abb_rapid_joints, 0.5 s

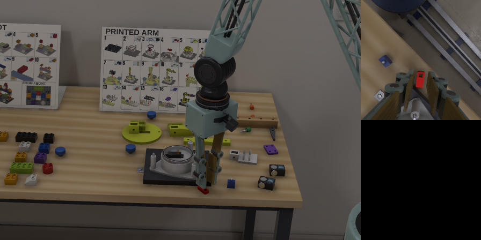R joints 29 27 135 0 17 23, 485 -255 854, 0 0 -100, 79 62 0, 26. Torso joints 42. Base. Camera 579 1164 1813, -1 -88 -48, -100 -1 4
MoveAbsJ [29.3,27.1,135.4,0.0,17.1,22.5], vmax, fine, tool0;
g_MoveTo 25.9;
Set_torso [41.8];
Set_base [0.0,0.0,0.0];

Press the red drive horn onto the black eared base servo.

MoveAbsJ [29.4,28.1,135.4,1.0,16.5,21.3], vmax, fine, tool0;
Set_base [-0.1,0.0,0.0];
